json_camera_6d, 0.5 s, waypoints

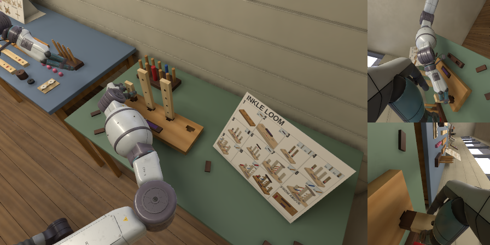R -278 -162 1056, 48 -22 85, -82 -45 35, 22, tips 22 28 153, 23 86 154, 9 56 79. L -505 -247 885, 46 17 87, -74 -46 48, 37, tips 21 -19 153, 21 -97 155, 9 -54 93. Base. Camera 1637, -3 -59 -81
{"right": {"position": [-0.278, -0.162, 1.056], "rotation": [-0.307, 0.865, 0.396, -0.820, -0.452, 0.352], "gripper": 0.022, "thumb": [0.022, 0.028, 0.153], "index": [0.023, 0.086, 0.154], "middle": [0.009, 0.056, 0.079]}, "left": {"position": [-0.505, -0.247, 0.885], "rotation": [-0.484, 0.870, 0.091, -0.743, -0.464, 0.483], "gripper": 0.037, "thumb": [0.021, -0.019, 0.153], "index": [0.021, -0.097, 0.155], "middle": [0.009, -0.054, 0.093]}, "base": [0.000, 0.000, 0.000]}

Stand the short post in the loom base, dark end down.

{"right": {"position": [-0.276, -0.156, 1.066], "rotation": [-0.301, 0.869, 0.393, -0.828, -0.443, 0.344], "gripper": 0.007, "thumb": [0.026, 0.055, 0.146], "index": [0.027, 0.061, 0.147], "middle": [0.009, 0.056, 0.079]}, "left": {"position": [-0.504, -0.247, 0.885], "rotation": [-0.484, 0.870, 0.091, -0.743, -0.464, 0.483], "gripper": 0.037, "thumb": [0.021, -0.019, 0.153], "index": [0.021, -0.097, 0.155], "middle": [0.009, -0.054, 0.093]}, "base": [0.000, 0.000, 0.000]}
